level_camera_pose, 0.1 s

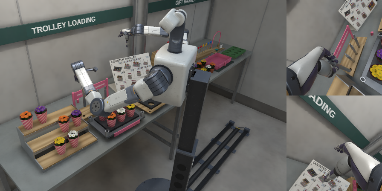R -122 648 1830, -26 91 33, -56 -42 71, 96, tips 15 -12 123, 21 106 124, 4 106 125, -13 107 122, -28 104 102. L -359 832 1401, 0 100 0, 19 0 -98, 9, tips 15 -34 124, 23 -58 125, 6 -59 125, -9 -40 60, -20 -38 54. Base. Camera 1132, 3 53 85, 100 -6 0
R470662708474591533444458571096t500500500i500500500m500500500r500500500l500500500 L410708600500600500519500402009t500500500i500500500m500500500r500500500l500500500 B500500500

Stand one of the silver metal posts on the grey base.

R470662707474591533444457571096 L419707591500600500514500401000t502484494i498509497m500507497l501500500
